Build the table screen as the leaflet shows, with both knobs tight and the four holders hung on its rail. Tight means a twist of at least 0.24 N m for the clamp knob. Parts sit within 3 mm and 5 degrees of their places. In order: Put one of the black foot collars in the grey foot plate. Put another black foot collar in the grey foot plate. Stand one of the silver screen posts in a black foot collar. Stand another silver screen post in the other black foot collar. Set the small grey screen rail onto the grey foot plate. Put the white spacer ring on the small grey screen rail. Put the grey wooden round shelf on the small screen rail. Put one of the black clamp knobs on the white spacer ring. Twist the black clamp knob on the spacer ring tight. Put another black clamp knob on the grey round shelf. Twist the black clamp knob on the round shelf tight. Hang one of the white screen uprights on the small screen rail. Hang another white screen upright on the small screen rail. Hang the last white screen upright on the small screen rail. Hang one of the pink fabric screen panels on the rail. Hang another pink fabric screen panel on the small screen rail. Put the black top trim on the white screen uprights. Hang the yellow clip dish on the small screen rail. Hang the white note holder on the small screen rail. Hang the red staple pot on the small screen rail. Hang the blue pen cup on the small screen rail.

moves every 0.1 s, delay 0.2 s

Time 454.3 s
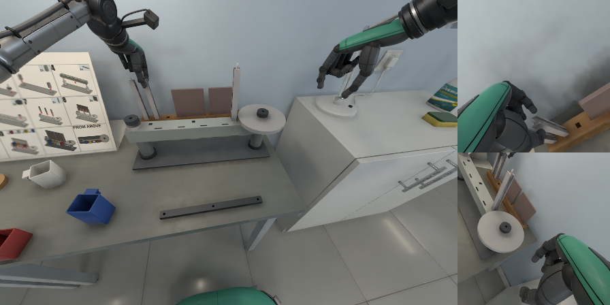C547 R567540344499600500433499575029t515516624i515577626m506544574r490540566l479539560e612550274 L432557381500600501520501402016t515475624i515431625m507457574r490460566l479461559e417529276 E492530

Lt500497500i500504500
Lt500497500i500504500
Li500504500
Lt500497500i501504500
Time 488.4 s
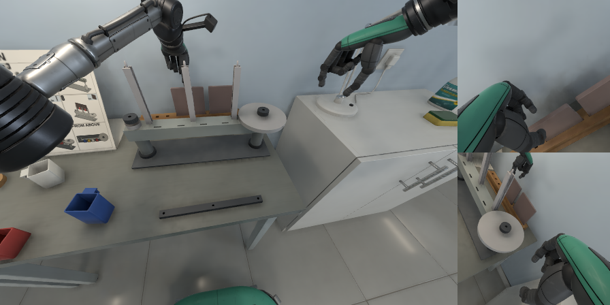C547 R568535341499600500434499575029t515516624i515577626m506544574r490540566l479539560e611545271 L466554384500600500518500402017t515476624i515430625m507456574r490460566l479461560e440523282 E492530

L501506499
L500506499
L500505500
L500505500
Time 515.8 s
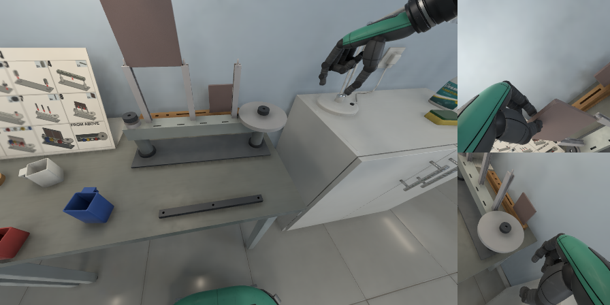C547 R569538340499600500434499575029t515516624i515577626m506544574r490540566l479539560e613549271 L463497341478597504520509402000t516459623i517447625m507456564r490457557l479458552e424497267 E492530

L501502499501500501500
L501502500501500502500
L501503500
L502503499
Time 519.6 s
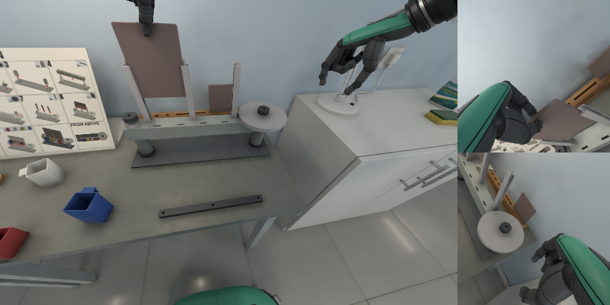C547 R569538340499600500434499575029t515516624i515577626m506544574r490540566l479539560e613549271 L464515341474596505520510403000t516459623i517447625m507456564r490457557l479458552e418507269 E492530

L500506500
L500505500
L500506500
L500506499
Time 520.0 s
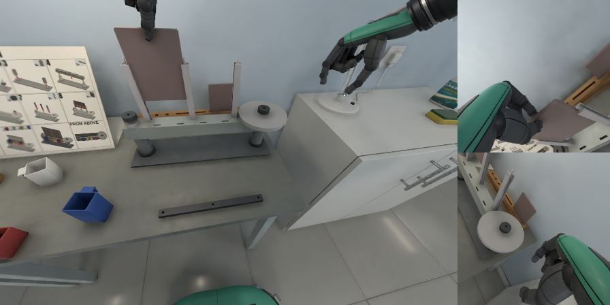C547 R569537340499600500434499575029t515516624i515577626m506544574r490540566l479539560e613548271 L464517340474596505520510403000t516459623i517447625m507456564r490457557l479458552e417506268 E492530

L500505500
L500505500
L500505500
L500505499
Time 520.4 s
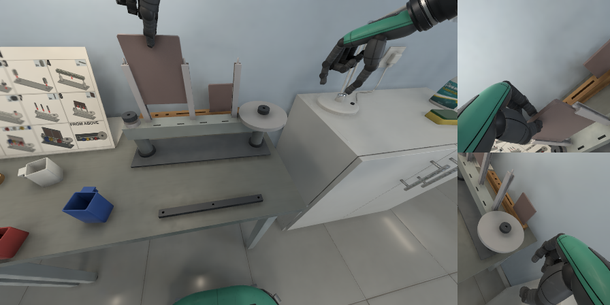C547 R569537340499600500434499575029t515516624i515577626m506544574r490540566l479539560e613549271 L464520341474596505520510403000t516459623i517447625m507456564r490457557l479458552e417508268 E492530

L500506499
L500506499
L500505500
L500504500
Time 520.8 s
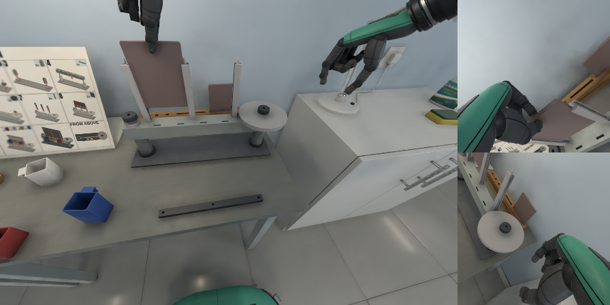C547 R569537340499600500434499575029t515516624i515577626m506544574r490540566l479539560e613549271 L464523340474596505520510402000t516459623i517447625m507456564r490457557l479458552e416509268 E492530

L500505500
L500505499
L500506499
L500506499
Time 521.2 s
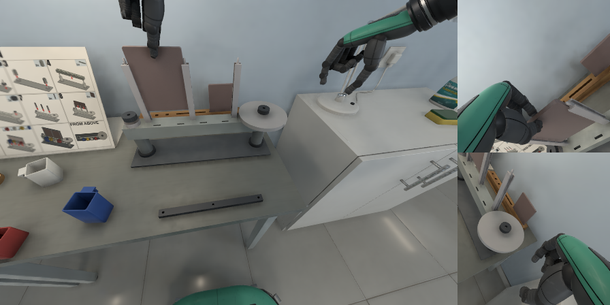C547 R569537340499600500434499575029t515516624i515577626m506544574r490540566l479539560e613549271 L464525341474596505520510403000t516459623i517447625m507456564r490457557l479458552e415510269 E492530

L500506499
L500505500
L500505500
L500505499
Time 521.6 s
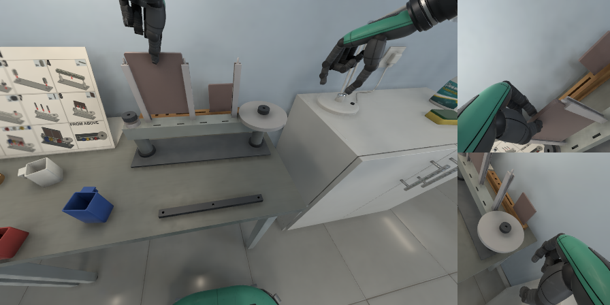C547 R569537340499600500434499575029t515516624i515577626m506544574r490540566l479539560e613549271 L464528340474596505520510403000t516459623i517447625m507456564r490457557l479458552e415512269 E492530

L500506499
L500506500
L500506500
L500505500
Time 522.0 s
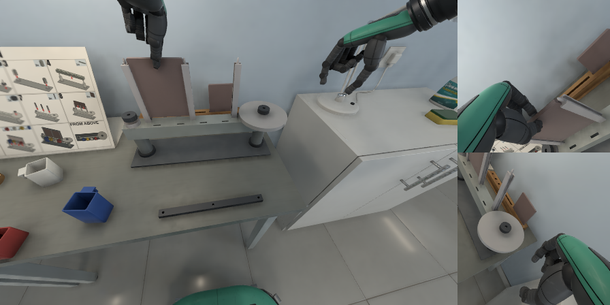C547 R569537340499600500434499575029t515516624i515577626m506544574r490540566l479539560e613549271 L464530340474596505520510403000t516459623i517447625m507456564r490457557l479458552e414513269 E492530

L500504500
L500503500
L501502500
L501502499
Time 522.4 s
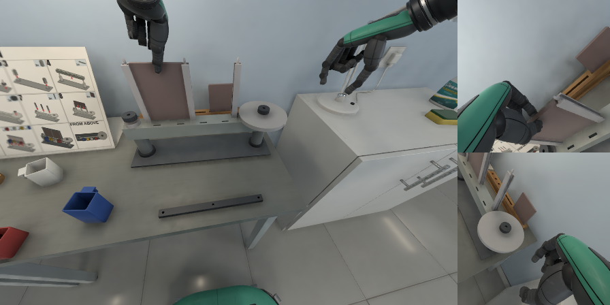C547 R569537340499600500434499575029t515516624i515577626m506544574r490540566l479539560e613549271 L464533341474596505520510403000t516459623i517447625m507456564r490457557l479458552e414514269 E492530

L500502499
L500503499
L500503499
L500500500
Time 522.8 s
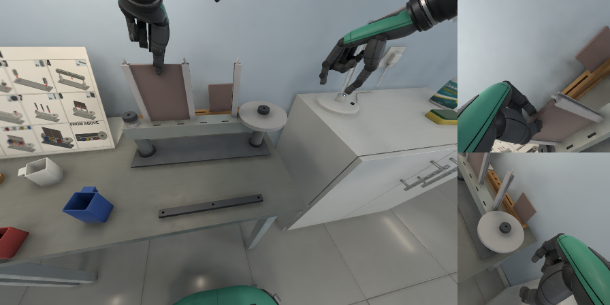C547 R569537340499600500434499575029t515516624i515577626m506544574r490540566l479539560e613549271 L464533340474596505520510403000t516459623i517447625m507456564r490457557l479458552e413515269 E492530

L500499500
hold
hold
hold
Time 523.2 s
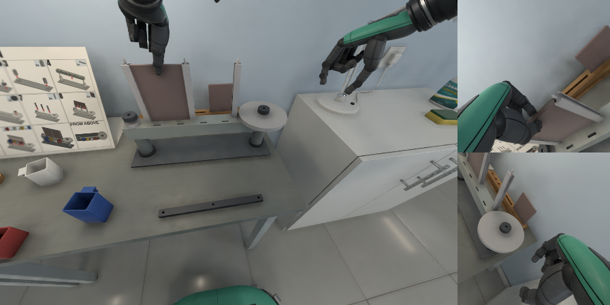C547 R569537340499600500434499575029t515516624i515577626m506544574r490540566l479539560e613549272 L464534340474596505520510403000t515459623i517447625m507456564r490457557l479458552e413515269 E492530

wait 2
Lt500498499i500502499
Lt500501500i500499500
hold
Lt500502500i500499500
Lt500502500i500498500
Lt500503500i499497500
Lt500510500i499490500m500501504r500501504l500501503
Lt500512501i499488501m500500503r500502506l500502505
Lt500510501r500502506l500502505
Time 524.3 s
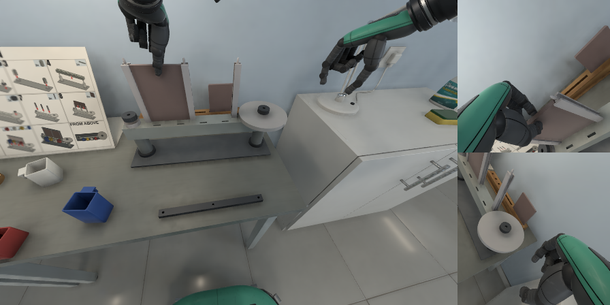C547 R569537340499600500434499575029t515516624i515577626m506544574r490540566l479539560e613549271 L464534340474596505520510402000t515462623i516444625m507456564r490457557l479458552e413515269 E492530

Lt500506501i500495500m500502504r500501505l500501504
Li500498500m499501506
Ll500500502
Lr500500501
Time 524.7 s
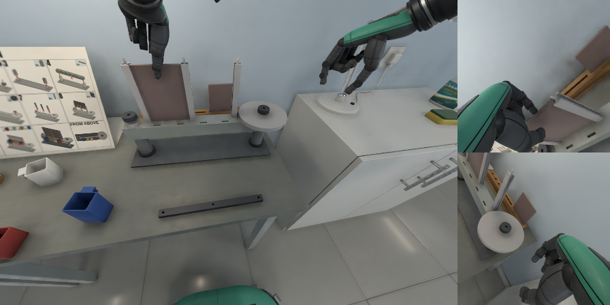C547 R569537340499600500434499575029t515516624i515577626m506544574r490540566l479539560e613549271 L464534340474596505520510403014t515474624i515432626m507456568r490460563l479461557e413515269 E492530

Lm500499502
hold
hold
L500496500
L500491500
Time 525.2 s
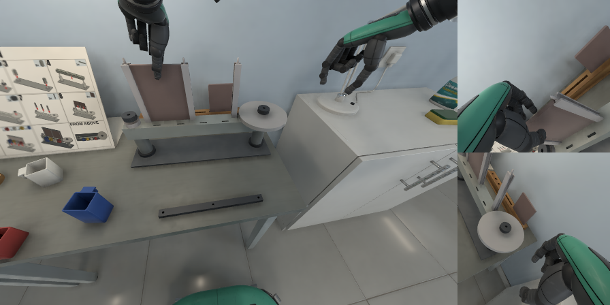C547 R569537340499600500434499575029t515516624i515577626m506544574r490540566l479539560e613549271 L464534340474596505520510403017t515476625i515431626m506457574r490460566l479461560e413515269 E492530

L500490500
hold
L500498500
hold
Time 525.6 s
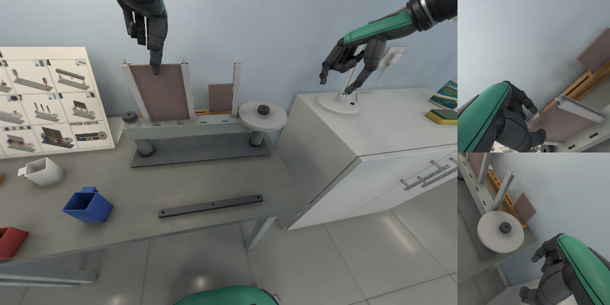C547 R569537340499600500434499575029t515516624i515577626m506544574r490540566l479539560e613549271 L464531340474596505520510403017t515476625i515431626m506456574r490460566l479461560e414514269 E492530

Ri499499499
R497497502500501500500t500505500i499494499 L500499500500500499500
R492493505500502500500i500495500 L499498500500501497500
R485488509500504500500i500496500 L498497500500501494500
R480485512500506500500t500504500i500496500 L497496499500501492500
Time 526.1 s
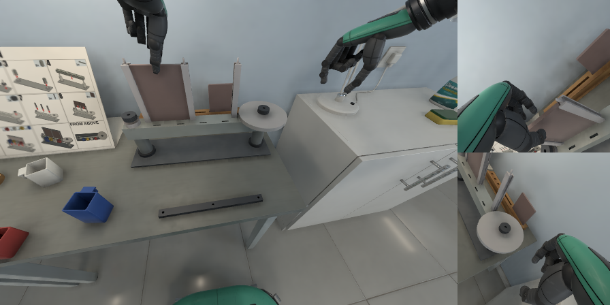C547 R569537341499600500434499575027t515517624i515575625m506544574r490540566l479539560e613548272 L464531341475597505520510402017t515476625i515431626m506456574r490460566l479461560e414514269 E492530

R475483516500507500500t501500500i500499500 L497495499499501490500
R473483518500507500500t501508499i501491499m500500499r500500499l500500499 L498494499499502489500
R472486519501508500500t500502500i500499500m500500501r500500501l501500500 L497494500499502488500
R472490519501508500500t500507499i501493499m500500499r500500499 L497494500500502488500
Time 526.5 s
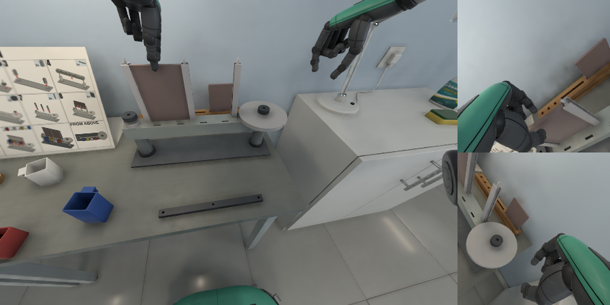C547 R560531346499600500441500580020t515522624i515571625m506544574r490540566l479539560e606545279 L464529340487599505519507402017t515476625i515431626m506456574r490460566l479461560e411515268 E492530

R472494519501508500500t499498501i499503501m500500501r500500501 L497494500500501488500
R471498520500508500500 L497494499500501488500
R469500520501507500500 L497493499499502489500
R468500520501507500500t500499500i500501500 L497494499499502489500
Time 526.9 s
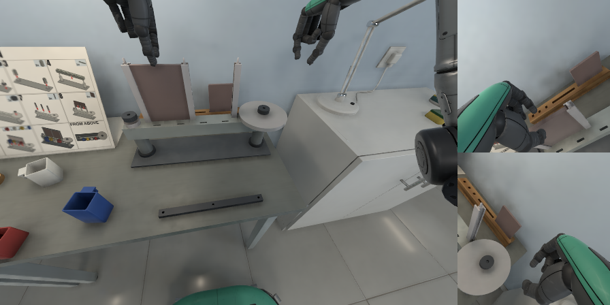C547 R548527354500600500450500587014t515526624i515567625m506543574r490540566l479539559e596540287 L463527341504600505518504402017t515476625i515431626m506456574r490460566l479461560e407518266 E492530

R469500520501507500500 L496493498499502491500
R469500520500507500500 L494493496500502494500
R469500521501507500500 L489491490500502499500e490497491
R469500522501507500500 L483490482500501502500e486495487
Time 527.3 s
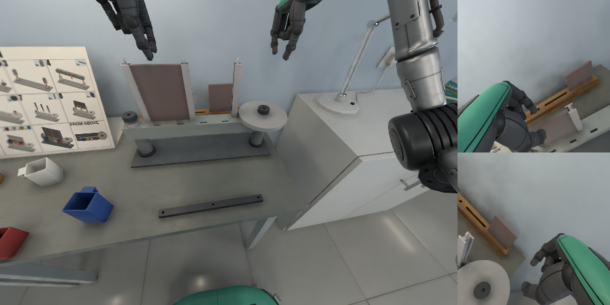C547 R537527362500600500458500591017t515524625i515569626m506543575r490540566l479539560e586537292 L463524340517599504516501401017t515476625i515431626m506456574r490460566l479461560e404520264 E492530

R470500522501507500500 L479490477499501503500
R471500522501507500500 L477493476499502503500
R471501522501506500500 L477494478501502503500
R470506522501505500500 L478498480502502503500
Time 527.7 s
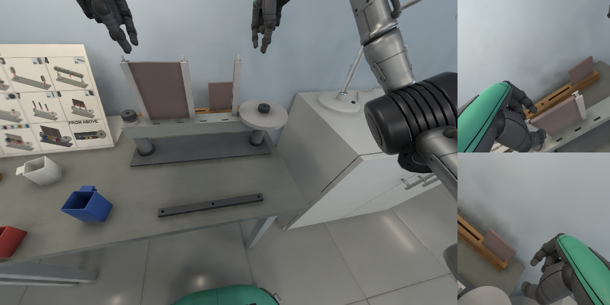C547 R524527370500600500467500595017t515524625i515569626m506543575r490540566l479539560e573531296 L457520333516599503514501401017t515476625i515431626m506456574r490460566l479461560e399519259 E492530

R470514522501505500500 L479502482503502503500
R471520522501505500500 L479505484504502502500
R474524520501504500500 L478508485504502502500
R479525517501504501500 L478510485504502502500
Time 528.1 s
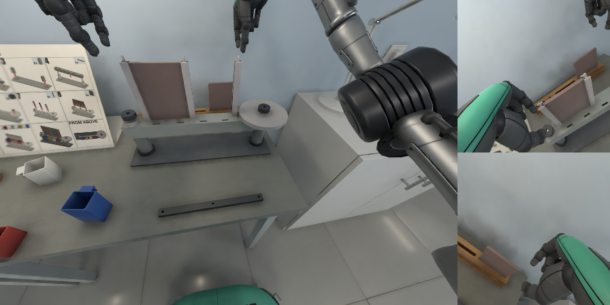C547 R512529379500600500475500597017t515524625i515569626m506543575r490540566l479539560e559525297 L447519325512599505511504401017t515476625i515431626m506456574r490460566l479461560e392521251 E492530

R484527514501503501500 L478513486505502502500e482509467
R488529511501502500500 L478515486505502501500
R492529508501501500500 L479515487504502501500
R495532506 L481518490503502501500
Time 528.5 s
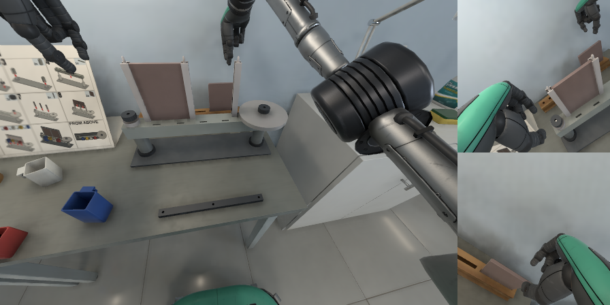C547 R502542387500600500481500598017t515524625i515569626m506543575r490540566l479539560e549524296 L437525319509599513507512401017t515476625i515431626m506456574r490460566l479461560e384525239 E492530

R497527505 L484514494503501501500
R499520502 L488511495502501501500
R500511500 L493505496
R500504499
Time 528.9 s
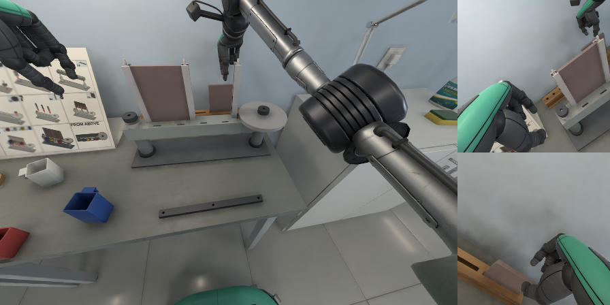C547 R500554390500600500481500598017t515524625i515569626m506543575r490540566l479539560e546530296 L430532316508598518505517402017t515476625i515431626m506456574r490460566l479461560e379529226 E492530

hold
R501500500 L500500500
hold
hold
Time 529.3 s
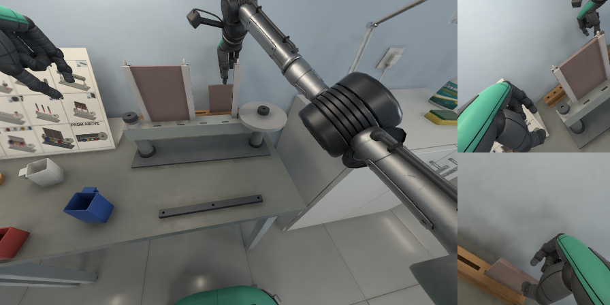C547 R500556390500600501481499598017t515524625i515569626m506543575r490540566l479539560e547532296 L428533315508598518504517402017t515476625i515431626m506456574r490460566l479461560e379530223 E492530

R500500500
R500502500
R500504500
R500506500
R500506500
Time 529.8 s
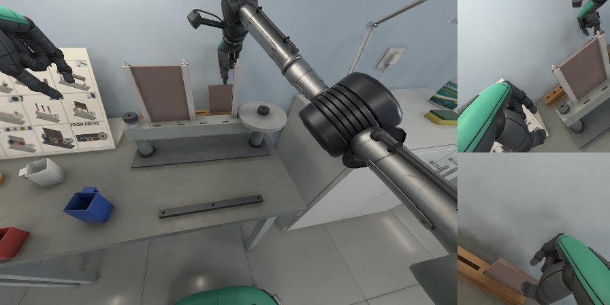C547 R500557390500600501481499598017t515524625i515569626m506543575r490540566l479539560e547532296 L428533315508598518504517402017t515476625i515431626m506456574r490460566l479461560e379530223 E492530

R500506499
R500505499
R500506499
R500505500
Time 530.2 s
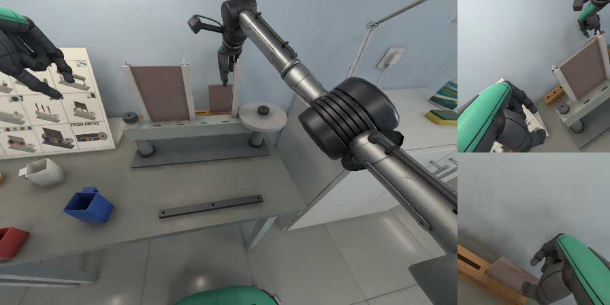C547 R500559390500600501481499598017t515524625i515569626m506543575r490540566l479539560e548534296 L428533315508598518504517402017t515476625i515431626m506456574r490460566l479461560e379530223 E492530

R501506500
R501506500
R501506499
R500505499
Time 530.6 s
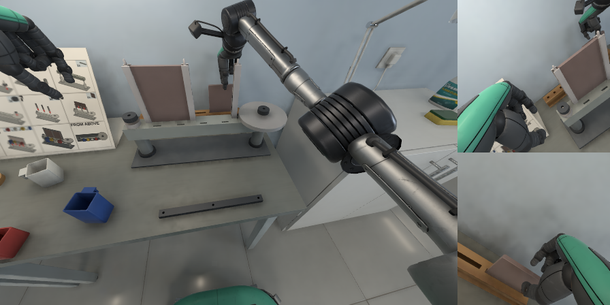C547 R500562390500600501481499598017t515524625i515569626m506543575r490540566l479539560e548536296 L428533315508598518504517402017t515476625i515431626m506456574r490460566l479461560e379530223 E492530

R500504500
R500502500
hold
R500500499
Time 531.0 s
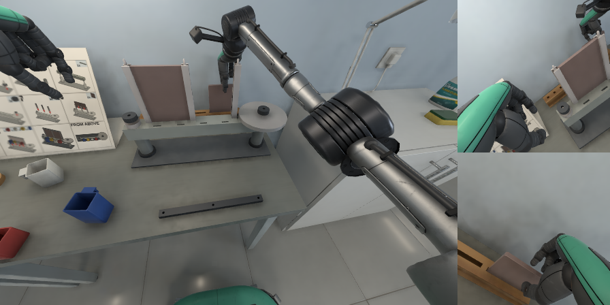C547 R500564390500600501481499598017t515524625i515569626m506543575r490540566l479539560e549537296 L428533315508598518504517402017t515476625i515431626m506456574r490460566l479461560e379530223 E492530

hold
R500500500
hold
hold
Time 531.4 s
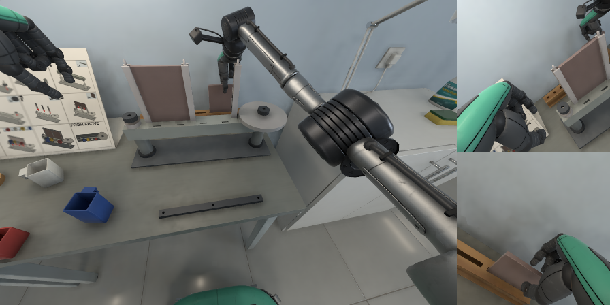C547 R500564390500600501481499598017t515524625i515569626m506543575r490540566l479539560e549538296 L428533315508598518504517402017t515476625i515431626m506456574r490460566l479461560e379530223 E492530

hold
Rt500501500i500498500
Rt500506500i500494500
hold
Rt500505500i500494500
Rt500505500i500494500
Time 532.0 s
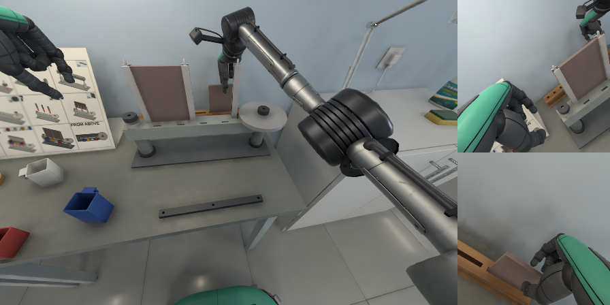C547 R500564390500600501481499598014t515526625i515567626m506543575r490540566l479539560e549538296 L428533315508598518504517402017t515476625i515431626m506456574r490460566l479461560e379530223 E492530

Rt500505500i501494500
Rt500505500i501493500
Rt500505500i501493500
Rt500505500i501493500
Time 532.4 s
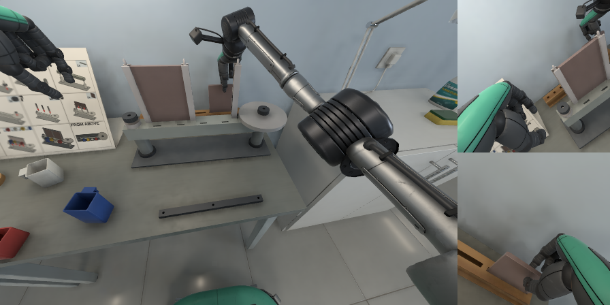C547 R500564390500600501481499598005t515532625i515560626m506543575r490540566l479539560e549538296 L428533315508598518504517402017t515476625i515431626m506456574r490460566l479461560e379530223 E492530

Rt500502499i500496498
Rt501506498i501492497m500500498r500500498l500500499
Rt501509497i501493497m500500497r500500497l500500497
Ri501496498m500500497r500500497
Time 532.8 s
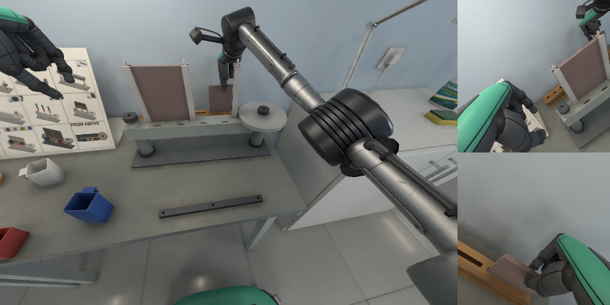C547 R500564390500600501481499598000t515535625i516554626m506543575r490540566l479539560e549538296 L428533315508598518504517402017t515476625i515431626m506456574r490460566l479461560e379530223 E492530

Ri501496498m500500497r500500497l500500497
Ri501496498m500500497r500500497
Rm500500497r500500497l500500498
hold
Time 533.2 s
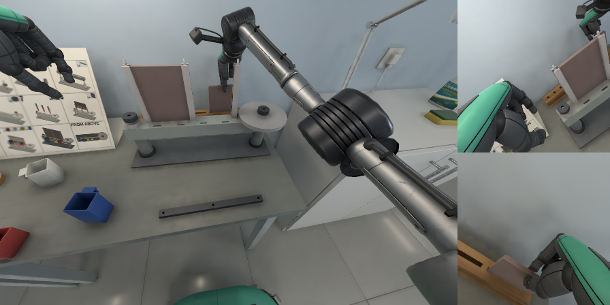C547 R500564390500600501481499598000t515534625i517552626m506544571r490540563l479539556e549538296 L428533315508598518504517402017t515476625i515431626m506456574r490460566l479461560e379530223 E492530

Ri500497498m500500497r500501497l500501498
hold
hold
R500499499i501497498m500501498r500501499l500501499
R500497499
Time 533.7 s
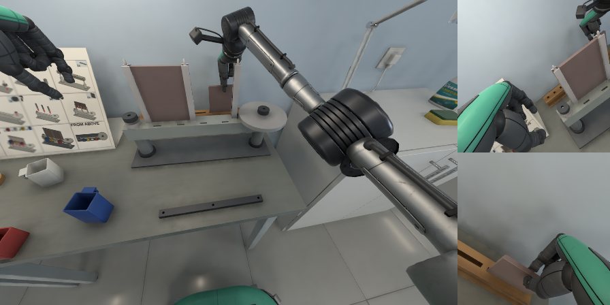C547 R500564390500600501481499598000t515534625i517552626m506544566r490541558l479541553e549538296 L428533315508598518504517402017t515476625i515431626m506456574r490460566l479461560e379530223 E492530

R500495499
R500493499
R500492499
R500493500
R500493500
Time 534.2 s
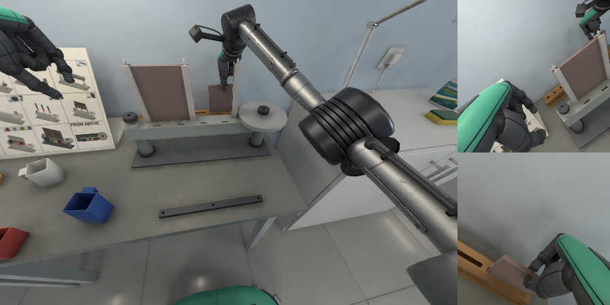C547 R500563390500600501481499598000t515534625i517552626m506545565r490542558l479541552e549537296 L428533315508598518504517402017t515476625i515431626m506456574r490460566l479461560e379530223 E492530

R500494499
R500494499
R500493499
R499493499
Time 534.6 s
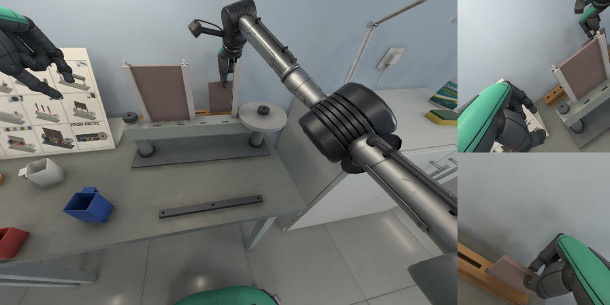C547 R500561390500600501481499598000t515534625i517552626m506545565r490542558l479541552e549536296 L428533315508598518504517402017t515476625i515431626m506456574r490460566l479461560e379530223 E492530

R499493499
R500493500
R501493500
R501494500
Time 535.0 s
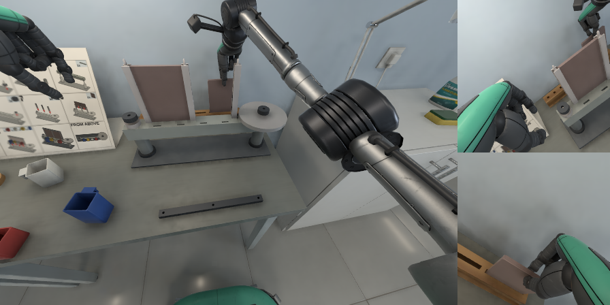C547 R500558389500600501481499598000t515534625i517552626m506545565r490542558l479541552e548534296 L428533315508598518504517402017t515476625i515431626m506456574r490460566l479461560e379530223 E492530

R500493500
R500493500
R501493499
R501493499t502510497r499501499
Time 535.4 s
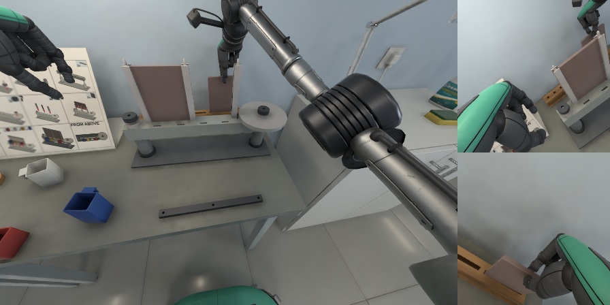C547 R500556390500600501481499598000t515534625i517552626m506545565r490542558l479541552e547532296 L428533315508598518504517402017t515476625i515431626m506456574r490460566l479461560e379530223 E492530

R501492499
R500492499
R500493499
hold
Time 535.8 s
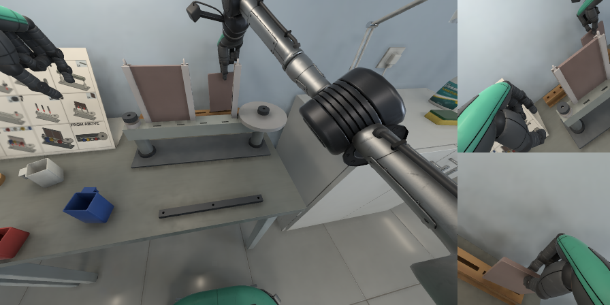C547 R500553389500600501481499598000t515534625i517552626m506545565r490542557l479541552e547531296 L428533315508598518504517402017t515476625i515431626m506456574r490460566l479461560e379530223 E492530

hold
R500499500
hold
hold
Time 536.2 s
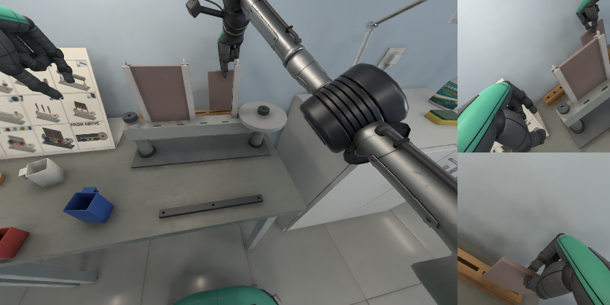C547 R500551389500600501481499598000t515534625i517552626m506545565r489542557l478541552e547530296 L428533315508598518504517402017t515476625i515431626m506456574r490460566l479461560e379530223 E492530

R500495499
R500489498
R499482496i500498498
R499479495500501500500t502509497r500500501
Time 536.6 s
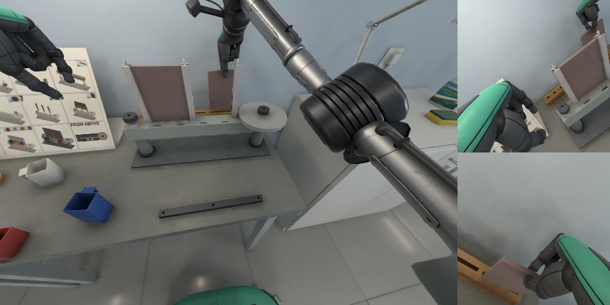C547 R500551389500600501481499598000t515534625i517552626m506545565r489542557l478541552e546529296 L428533315508598518504517402017t515476625i515431626m506456574r490460566l479461560e379530223 E492530

R499475494m500500501
R499474494
R499474493
R499475491499501500500
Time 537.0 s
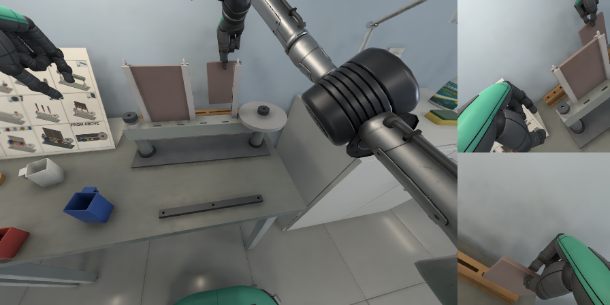C547 R500544388500600501482499598000t515534625i517552626m506545565r490542558l478541552e545525295 L428533315508598518504517402017t515476625i515431626m506456574r490460566l479461560e379530223 E492530

R498475490
R497474489500502500500
R497475488
R497474487500502500500
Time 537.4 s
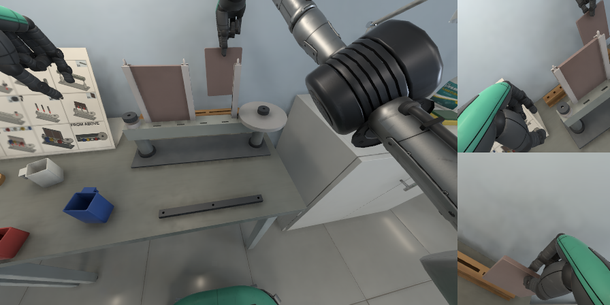C547 R499532384500600500483500599000t515534625i517552626m506545565r490542558l478541552e544519294 L428533315508598518504517402017t515476625i515431626m506456574r490460566l479461560e379530223 E492530

R497475486500502499500e501486497
R497475486500503499500e501486496 Le501499500
R497477486
R496475485500502500500
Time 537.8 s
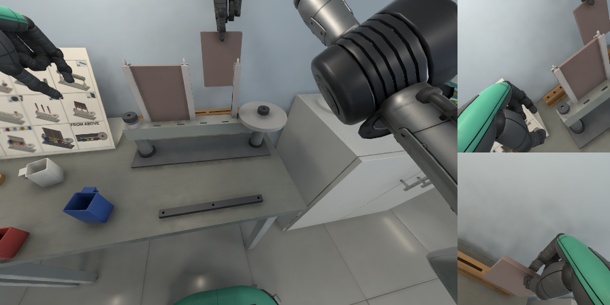C547 R498523380500600500485500599000t515534625i517552626m506545565r490542558l478541552e543514293 L428533315508598518504517402017t515476625i515431626m506456574r490460566l479461560e379530223 E492530

R497477484500502500500
R497478485500502500500
R496478485500502500500e500487495
R496478484e500485494 Le500500500
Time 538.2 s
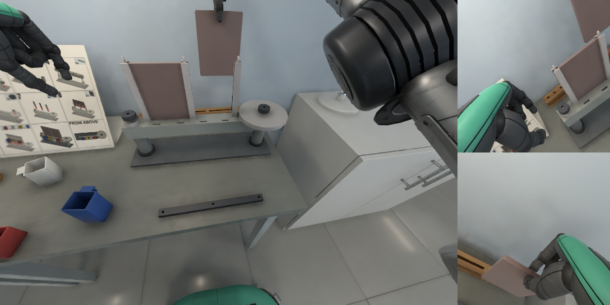C547 R497513374500600501489499599000t515534625i517552626m506545566r490542558l478541552e543508291 L428532315508598518504517402017t515476625i515431626m506456574r490460566l479461560e379528222 E492530

R497475483500501500500e499482492
R498477484e495482490
R496471485e494476487
R497474484e495479487
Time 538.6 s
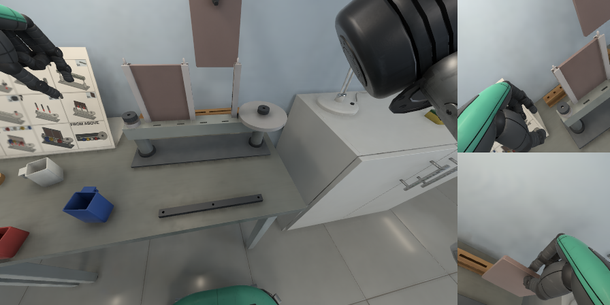C547 R495504367501600501491499600000t515534625i517552626m506545566r490542558l478541552e543504289 L428533315508598517504517402017t515476625i515431626m506456574r490460566l479461560e378529223 E492530

R497476482e500482490
R499484481e506489495
R499490481e515495501
R500496480e520501505 Le500502501
